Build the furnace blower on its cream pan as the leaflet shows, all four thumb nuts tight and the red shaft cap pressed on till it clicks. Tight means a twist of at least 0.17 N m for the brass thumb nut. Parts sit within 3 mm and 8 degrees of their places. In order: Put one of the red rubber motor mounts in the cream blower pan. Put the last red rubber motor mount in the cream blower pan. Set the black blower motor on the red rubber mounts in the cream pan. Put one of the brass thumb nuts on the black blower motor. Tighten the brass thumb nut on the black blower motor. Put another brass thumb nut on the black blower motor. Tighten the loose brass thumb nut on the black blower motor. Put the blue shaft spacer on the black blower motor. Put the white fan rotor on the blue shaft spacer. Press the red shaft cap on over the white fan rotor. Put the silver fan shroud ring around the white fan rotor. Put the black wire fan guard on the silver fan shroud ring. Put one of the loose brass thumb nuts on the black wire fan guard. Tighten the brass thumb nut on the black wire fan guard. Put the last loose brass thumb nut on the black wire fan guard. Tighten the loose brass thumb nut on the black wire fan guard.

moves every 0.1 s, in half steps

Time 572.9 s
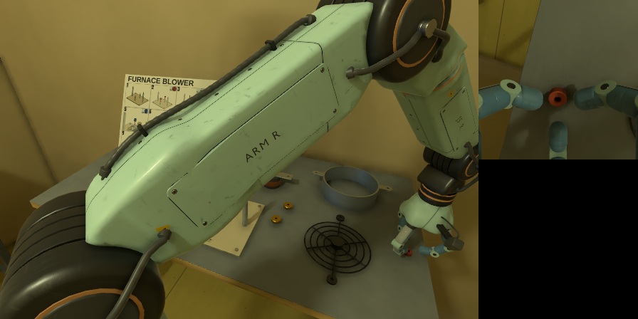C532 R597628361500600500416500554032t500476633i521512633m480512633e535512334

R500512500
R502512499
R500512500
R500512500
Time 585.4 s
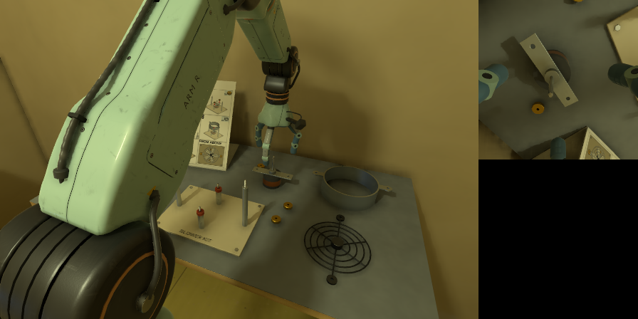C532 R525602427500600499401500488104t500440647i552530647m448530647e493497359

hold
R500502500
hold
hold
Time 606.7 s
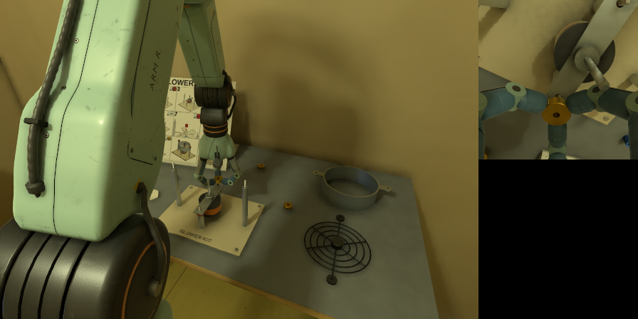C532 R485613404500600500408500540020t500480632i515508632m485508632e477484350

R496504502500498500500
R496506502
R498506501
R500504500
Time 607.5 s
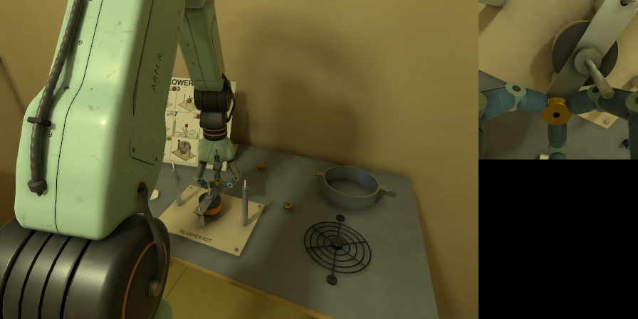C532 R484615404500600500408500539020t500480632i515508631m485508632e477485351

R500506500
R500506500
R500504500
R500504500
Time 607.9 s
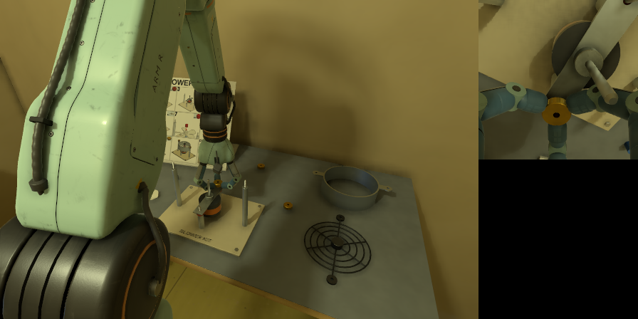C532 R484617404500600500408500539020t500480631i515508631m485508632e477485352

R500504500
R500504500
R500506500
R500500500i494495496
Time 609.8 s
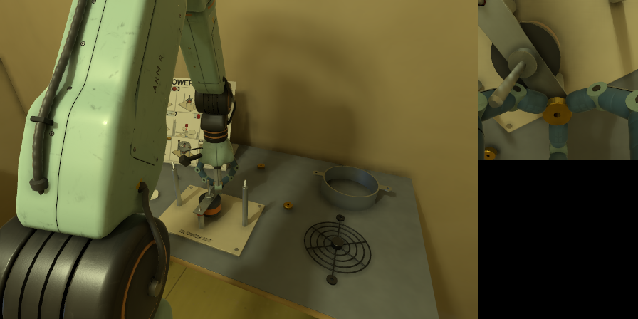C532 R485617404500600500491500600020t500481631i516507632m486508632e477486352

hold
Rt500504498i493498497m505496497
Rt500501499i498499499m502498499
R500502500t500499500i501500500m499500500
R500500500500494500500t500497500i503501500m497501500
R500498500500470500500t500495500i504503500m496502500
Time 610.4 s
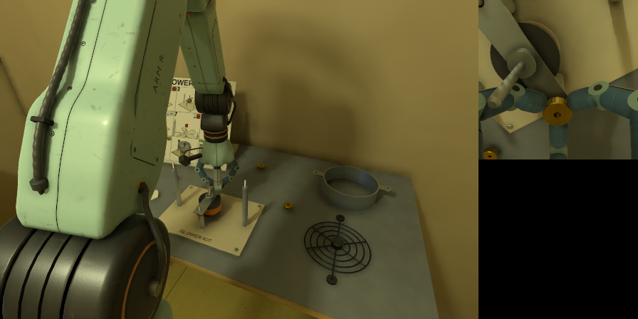C532 R485617404500600500490500600023t500479631i518508632m484509632e477486352

R499496498500440500500t500494501i505504500m494504500
R499492498500416500500t500497501
R500490500501404502500i502502501m497502501
R500490500501396502500
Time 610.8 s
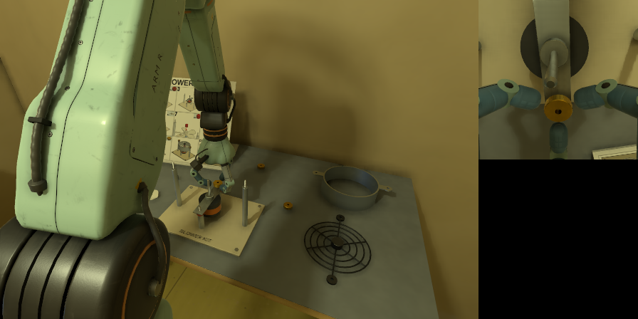C532 R484615404500600500437500577034t500474632i522512632m479513632e477485351

R499490498500398500500t500501500
R499492498500410500500
R500494500500428500500
R500496500500460500500
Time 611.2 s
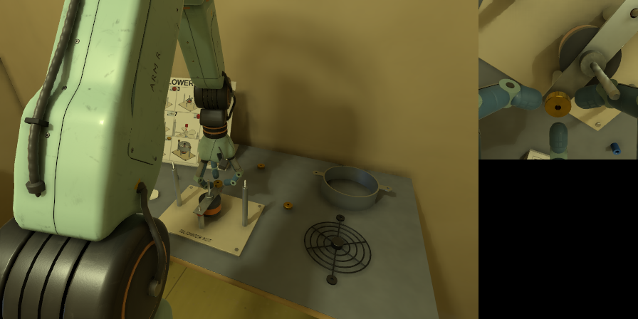C532 R484614404500600500402500521034t500475632i522512633m478513633e477484350

R500498500
hold
hold
Rt500505501i495498500m504497500
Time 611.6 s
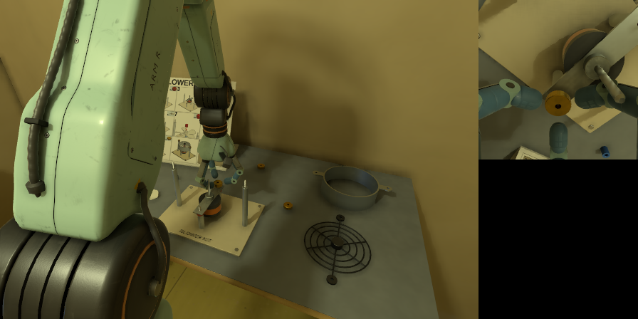C532 R484613404500600500401500515034t500475632i522512633m479513633e477484350

hold
Rt500504500i495498500m505497500
Rt500504500i495498500m504498500
Rt500500499i497499499m502499499
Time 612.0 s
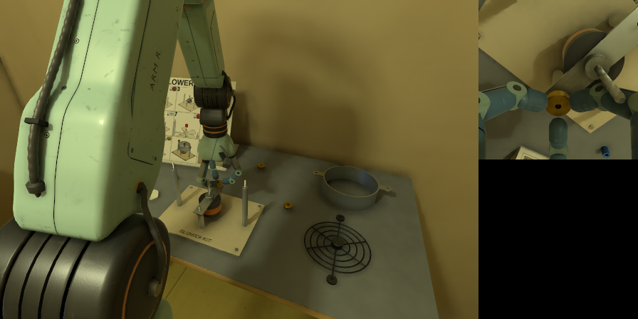C532 R484613404500600500401500515021t500481633i516510633m484509633e477484350

Rt500505496i491495494m509495494
Rt500501499i496498498m504498498
Rt500505497i492495495m508495495
Rt500499501i501500502m499500502
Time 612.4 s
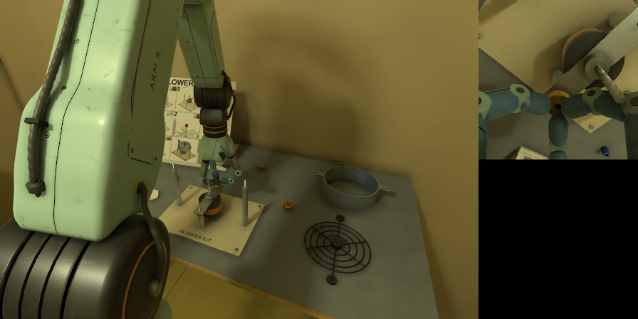C532 R484613404500600500401500515009t500485630i509506629m490505629e477484350

Rt500499502i504502503m496502503
Ri506503504
hold
hold
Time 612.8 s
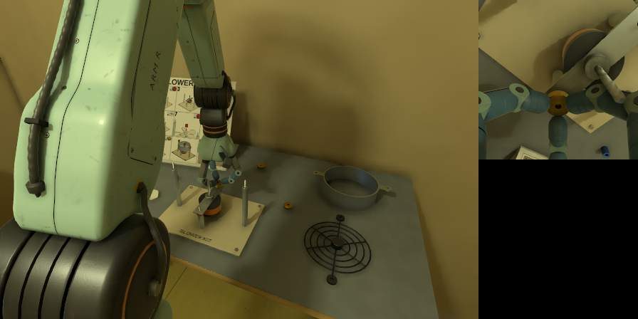C532 R484613404500600500401500515017t500483633i514508633m486508632e477484350

R500506500500520500500
R500512500500546500500
R500510500500578500500
R500510500500604500500
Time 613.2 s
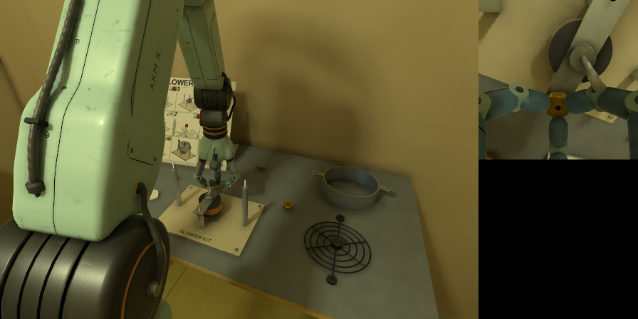C532 R484614404500600500417500556018t500482633i515507631m486508631e477484350

R502508499499618498500i500502502m499501502
R502508499497620499500
R500508500498620501500t500501500m498500503
R502506499500608500500i500503503
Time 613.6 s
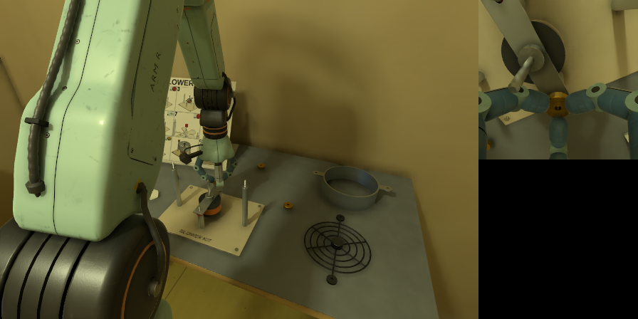C532 R484614404500600500491500600017t500483633i515507631m486508631e477484350

R502502499499548498500
R500496500498478501500m497500503
R500496500498426501500
R503498501500396500500m498501502
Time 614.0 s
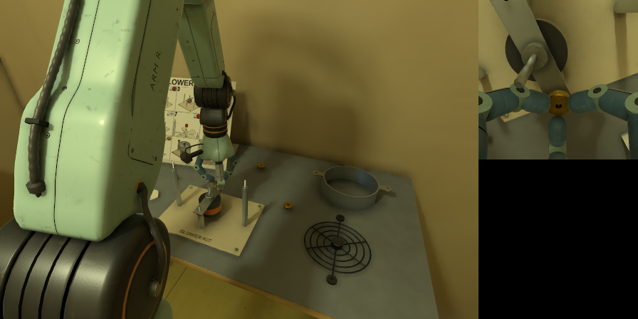C532 R484613404500600500468501595019t500483633i515510634m484508634e477484350

R500500500501384502500i500499499m500501500
R500500500501382502500m501500499
R500500500502382499500m501500498
R500502500502392499500
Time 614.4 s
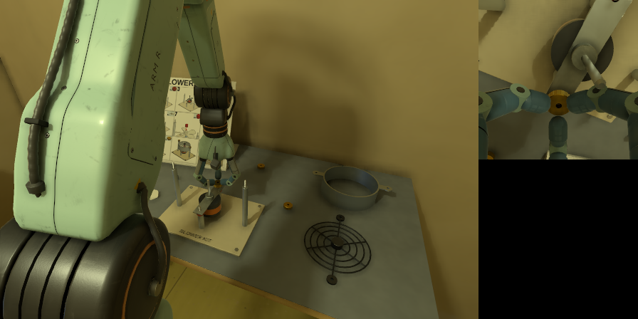C532 R485613404500600500406500535018t500483633i514509633m485509633e477484350

R500508500500450500500
R500512500498522501500
R500510500500574500500
R499510498500606500500t500499501
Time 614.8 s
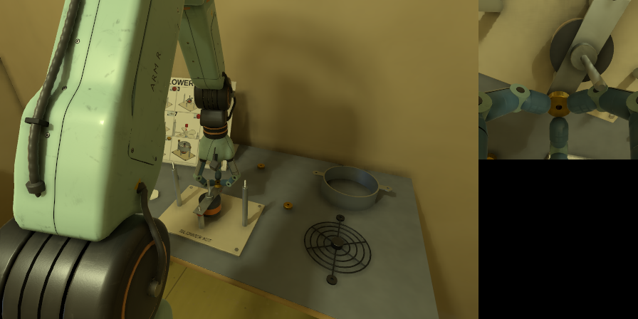C532 R485614404500600501417500556018t500483632i515509632m485509632e477484350

R499510498497616499500m500499501
R500510500497620499500
R500506500500622500500
R500504500500610500500
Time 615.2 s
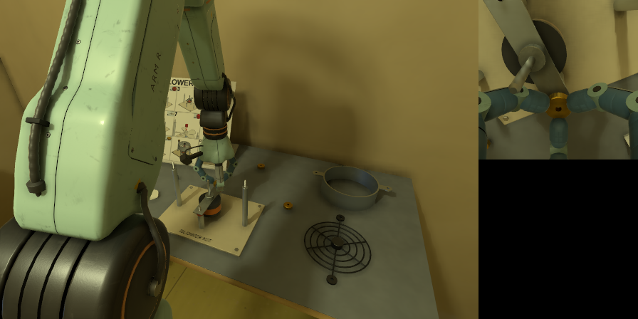C532 R484614404500600500490500599019t500482633i516508632m485509632e477484351

R500498500500550500500t500501500
R500492500500482500500
R500492500500430500500m501498500
R500496500500398500500m500499500
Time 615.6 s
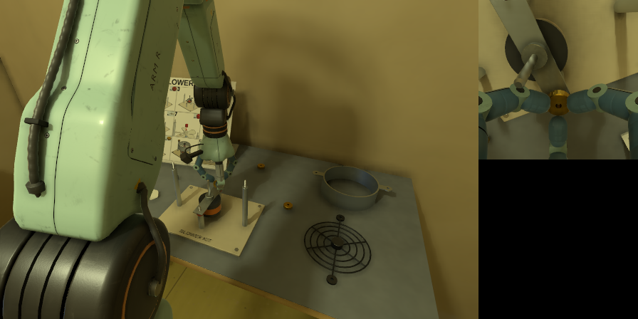C532 R484613404500600500468500595018t500483633i515509633m485508633e477484350

R500500500501384502500
R500500500501382502500m500501500
R500500500500380500500
R500502500500392500500
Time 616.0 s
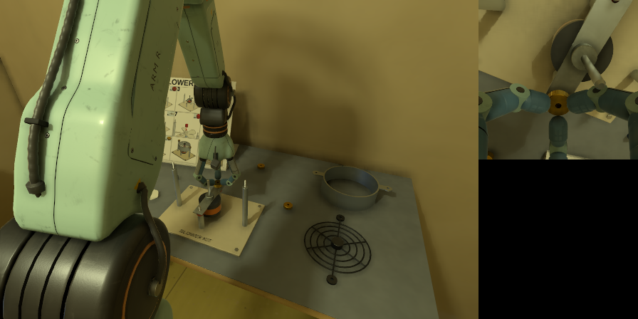C532 R484613404500600500406500535018t500483633i515509633m485509633e477484350

R500508500500452500500
R500512500500520500500
R500512500500574500500
R500510500499606498500t500499501
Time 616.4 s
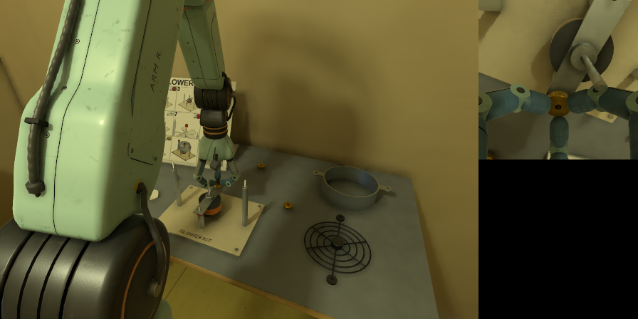C532 R484614404500600500417500556018t500484632i515508632m486509632e477484350

R500510500497620499500m499499501
R499510498498620501500i499500501
R501510497500620500500t500499502m498499502
R501508497499608498500
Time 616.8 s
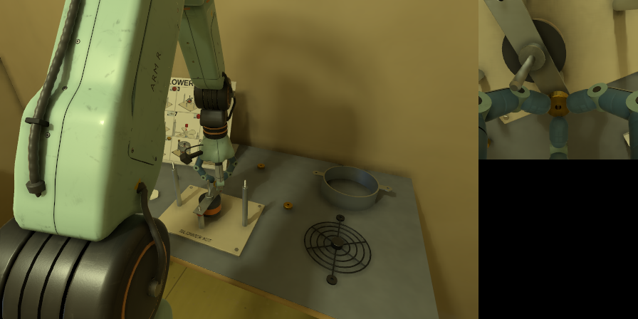C532 R484614404500600500490500600018t500484632i515508632m486509632e477484350

R500502500500550500500
R500498500500482500500t500498502
R501498497500430500500m498500502
R499498498500396500500
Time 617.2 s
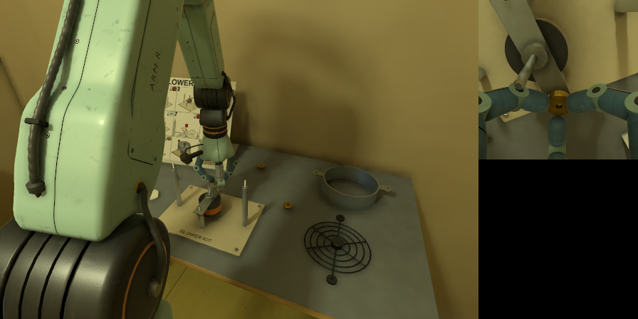C532 R485614404501600500468500595019t500482634i515509633m484508634e477484350

R500498500501384502500t500500499m500501500
R500500500501380502500t500501499m501501499
R500500500500384500500
R500500500500390500500m501500499
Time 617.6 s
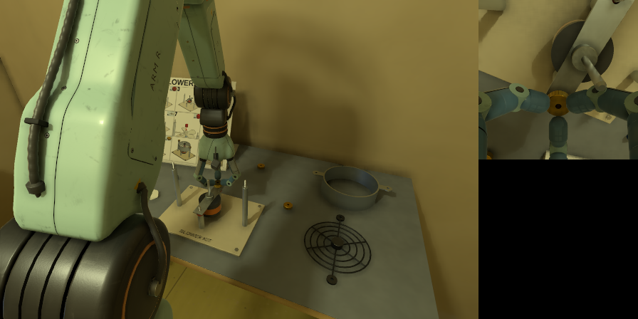C532 R484613404500600500406500535018t500483633i514508633m485509633e477484350

R500500500500432500500
hold
R500500500500496500500
hold
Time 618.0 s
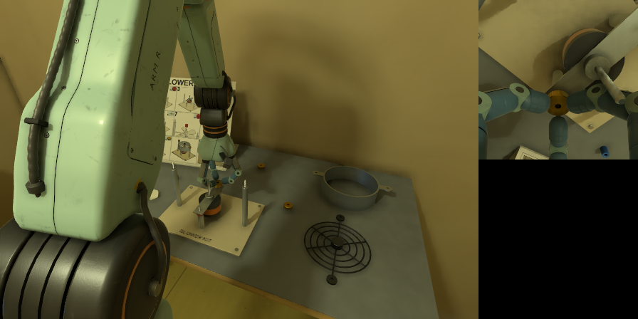C532 R484613404500600500401500515018t500483633i514508633m485509633e477484350

hold
R500508500500522500500
R500514500500548500500
R500510500499578498500
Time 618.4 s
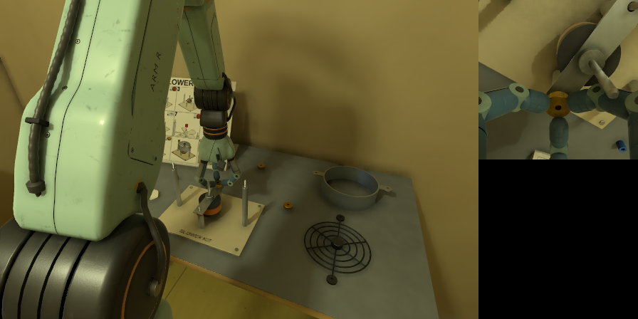C532 R484614404500600501408500539018t500482633i515509633m486509631e477484350

R500508500497604499500m499500502
R499508498498616501500
R501506497500618500500m498500503
R499506498499618498500t500501500m498500504
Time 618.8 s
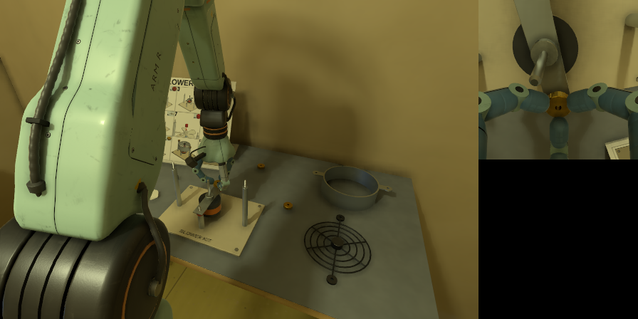C532 R485614404500600500470500595018t500482633i515508633m486509631e477484350

R499506498497610499500i499500499
R499500498498548501500m497500504
R499496498501482502500m497500504
R500496500501428502500t500501499m497500504
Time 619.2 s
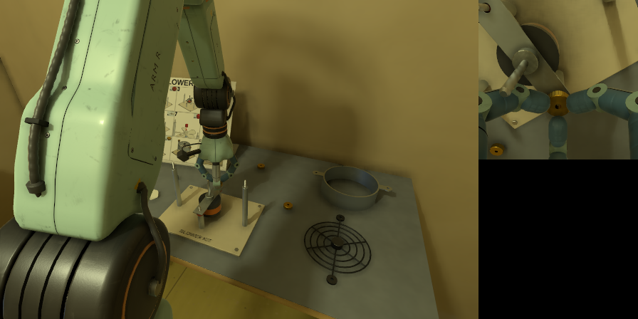C532 R484614404500600500487500599018t500483633i515509632m485508633e477484350

R502498499500396500500
R500500500500384500500i500500501
R498500501500382500500m501500498
R500500500500382500500
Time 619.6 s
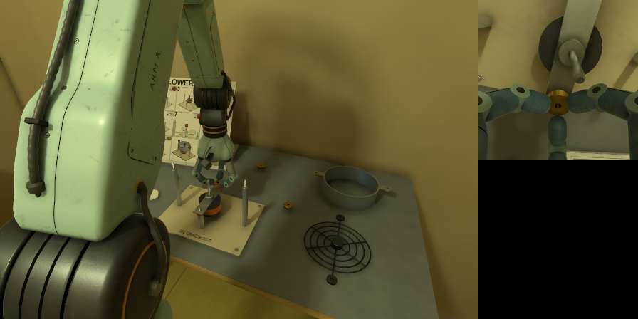C532 R484613404501600500416500554018t500484632i515509633m484508634e476484350

R500502500501392502500
R500508500500452500500m501500499
R500512500500520500500
R500512500500574500500
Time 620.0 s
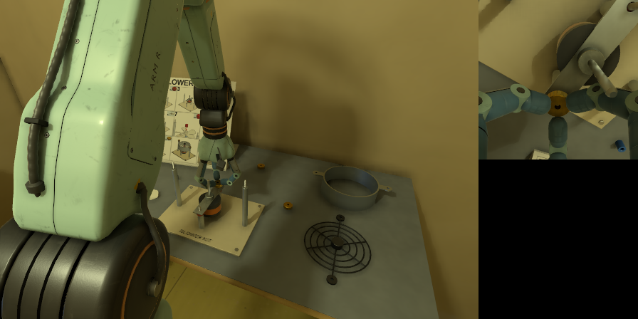C532 R484614404500600501407500538018t500484631i516508632m485508632e477484350

R502510499497606499500t500499501
R502510499497620499500m500500501
R501510497499620498500
R501510497500620500500t500498502i498502501
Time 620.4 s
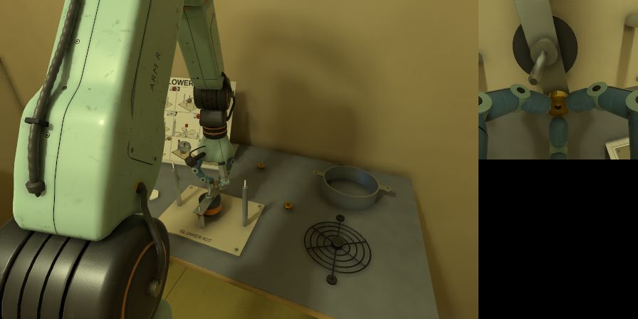C532 R484614404501600500469500595018t500484631i516507632m485509632e477484350

R499508498498608501500
R499502498498552501500m500500502
R499496498500482500500t500498503
R499496498500428500500
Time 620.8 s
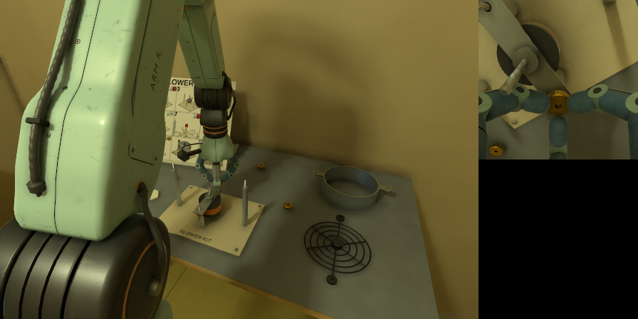C532 R484614404500600500487500599019t500482634i514510633m485509633e477484350

R500498500500396500500t500499501
R500500500501384502500t500501499i500499500
R500500500501382502500m500500499
R500500500500382500500
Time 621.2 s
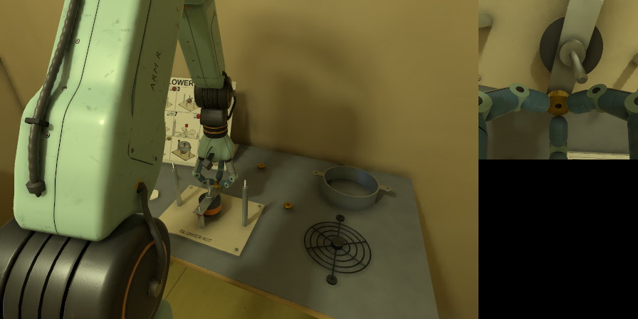C532 R484613404500600500416500554018t500483633i514509633m485509633e477484350

R500502500500394500500
R500508500500454500500
R500512500500520500500
R500512500500574500500
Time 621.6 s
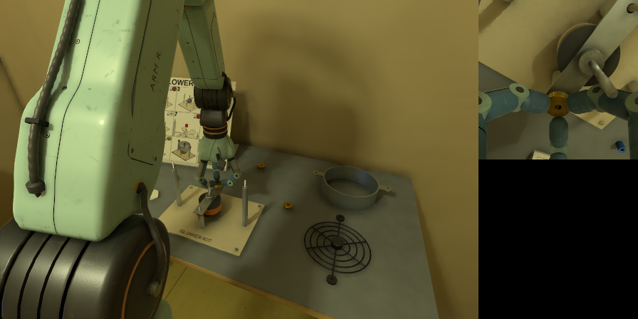C532 R484614404500600500407500538018t500483632i515509632m485509632e477484350

R500510500500606500500
R500510500499620498500m500499501
R500510500497620499500
R500510500498622501500m499499502
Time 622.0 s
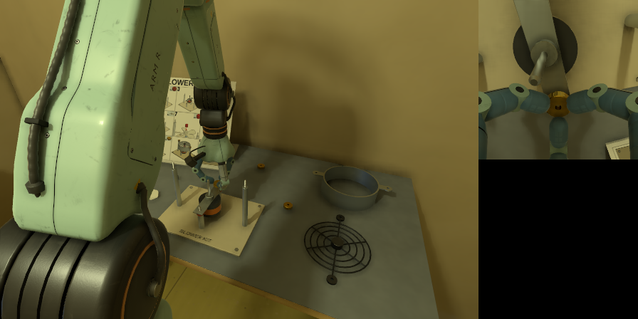C532 R484614404500600500469500595018t500483632i515509632m486509632e477484351

R500508500500608500500
R500504500499550498500i500500501
R500498500500482500500
R500498500500428500500
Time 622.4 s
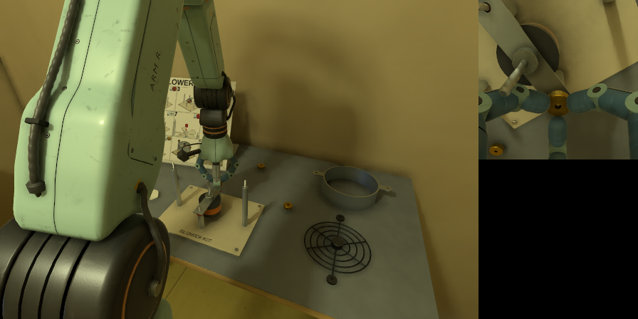C532 R484614404500600500487500599018t500483633i515509633m485508633e477484350

R502498499500396500500
R500500500501386502500
R500500500501382502500m501500499
R500500500500382500500
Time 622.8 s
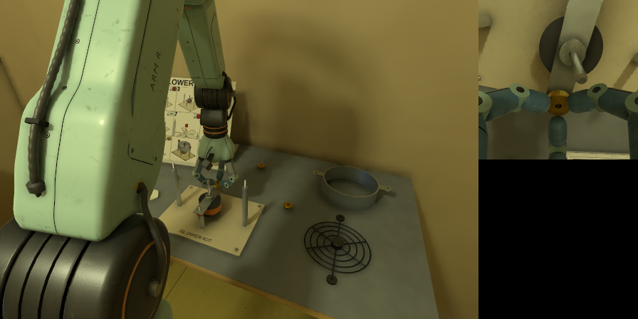C532 R485614404500600500416500554018t500483633i515509633m485508633e477484350

R500500500500390500500
R500500500500430500500
hold
hold
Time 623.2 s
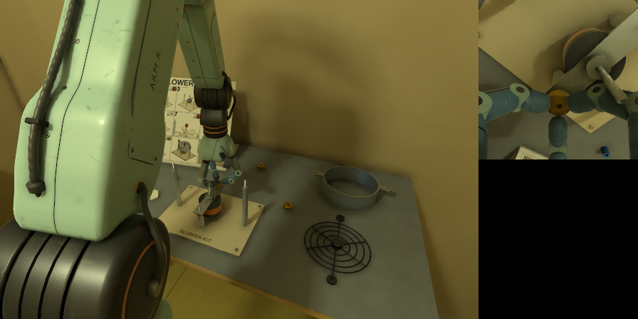C532 R485614404500600500401500515018t500483633i515509633m485508633e477484350

hold
R500508500500522500500
R500512500500548500500
R499512498500578500500
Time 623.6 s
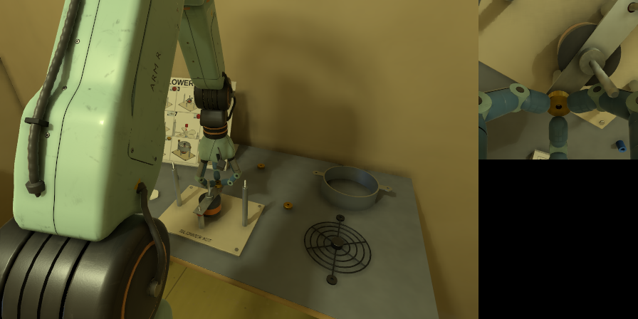C532 R485614404500600500408500539018t500483632i516509632m486508632e477484350

R499510498500604500500i499500500
R500510500497616499500
R500510500497620499500
R500510500500620500500
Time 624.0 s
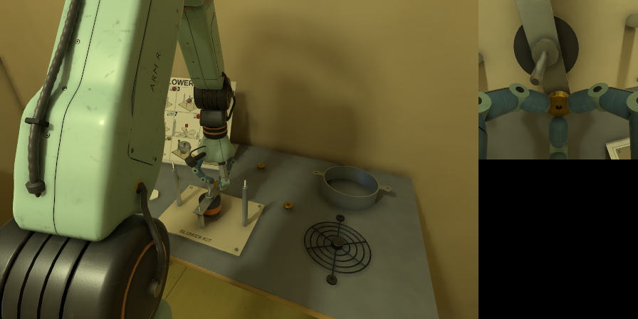C532 R485614404501600500470500595018t500483632i516509632m486508632e477484351

R500508500500608500500m499500502
R500502500498548501500i498500501
R500498500500482500500
R500498500500428500500
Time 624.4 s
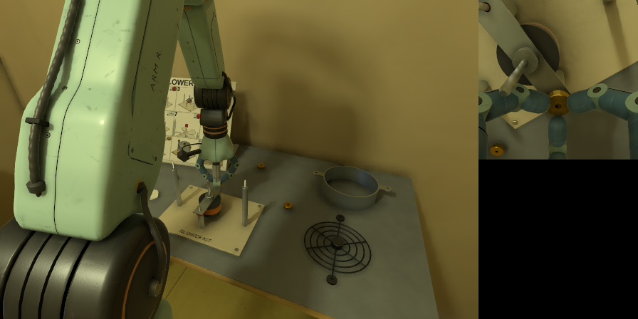C532 R485614404500600500487500599018t500483633i515509633m485508633e477484350

R500498500500396500500m499501501
R500500500501384502500
R500500500501380502500i501500500m500500499
R500500500500382500500
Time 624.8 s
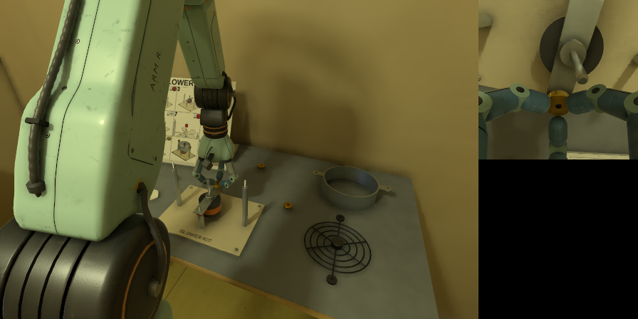C532 R485614404500600500416500554018t500483633i514509633m485508633e477484350

R500500500500394500500
R500506500500452500500
R500512500500522500500
R500510500500574500500
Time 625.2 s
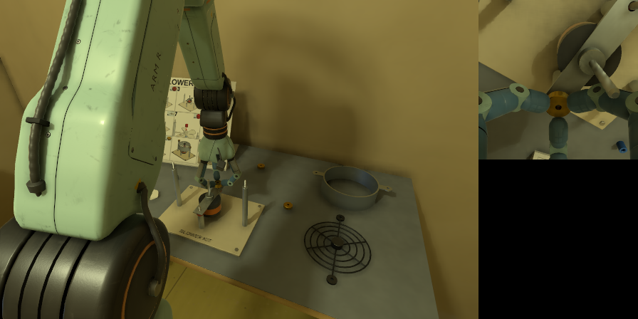C532 R484614404500600500408500539019t500483633i515509633m486509631e477484351

R499508498500604500500
R499508498499616498500m500500502
R499508498497620499500m500500502
R500506500498622501500i499499500
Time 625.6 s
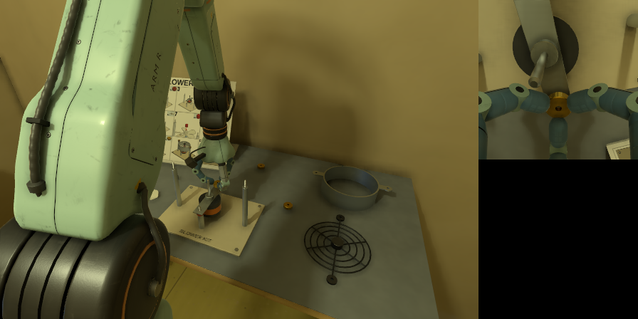C532 R485615404501600500469500595019t500483633i515509632m485509632e477484351

R500504500500608500500
R500498500500550500500
R500494500500482500500i498500500m500500501
R500494500500428500500t500501499
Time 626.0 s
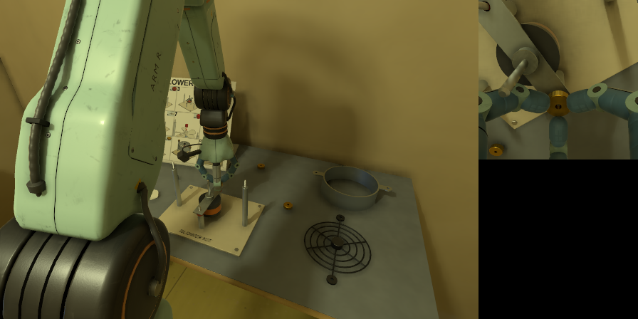C532 R485614404500600500487500599019t500483633i515509633m485509633e477484350

R500496500500398500500
R500498500501384502500
R500500500501382502500i501500500m500500499
R500500500500380500500i501500500
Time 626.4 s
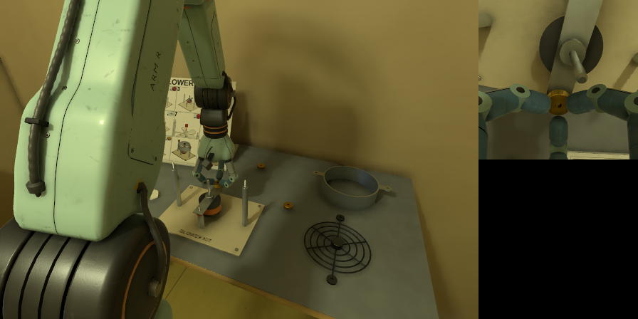C532 R485614404500600500416500554018t500484632i514509633m485509633e477484350

R500502500500394500500
R500508500500452500500t500499501
R500512500500522500500
R499510498500572500500
